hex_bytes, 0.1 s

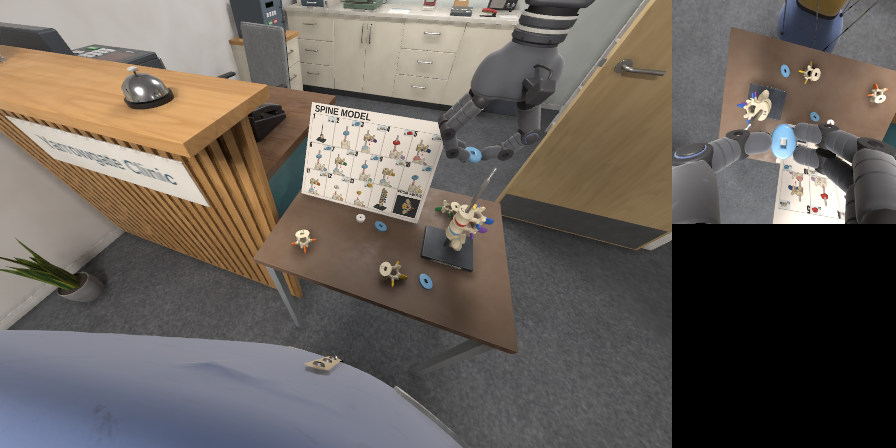R 262 257 376, -1 100 -1, -98 -1 19, 24, tips 0 -26 158, 15 20 160, -15 22 160. Base. Camera 575, 0 78 63, 100 0 0

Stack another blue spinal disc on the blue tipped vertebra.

7EE75E8267F980487DEF8800800800800800800800800800800800800
